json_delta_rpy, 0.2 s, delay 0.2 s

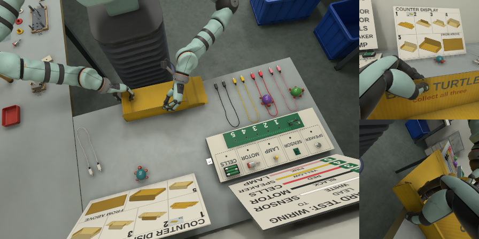R 358 -106 19, 25 -4 -97, 1 100 -4, 30, tips 13 19 104, 18 62 105, 3 60 105. L 476 61 82, 16 -72 -67, -99 -9 -14, 0, tips 15 -35 103, 18 -42 106, 4 -43 105. Base. Camera 816 71 853, -33 4 -94, 27 96 -6

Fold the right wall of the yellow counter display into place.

{"right": {"position": {"x": 0.0, "y": -2.6, "z": 0.6}, "rotation": {"roll": 3.0, "pitch": 0.0, "yaw": 0.0}, "grip": 0.28, "thumb": {"thumb_x": 0.2, "thumb_y": 3.6, "thumb_z": 0.0}, "middle": {"middle_x": 0.0, "middle_y": 3.9, "middle_z": -0.8}}}
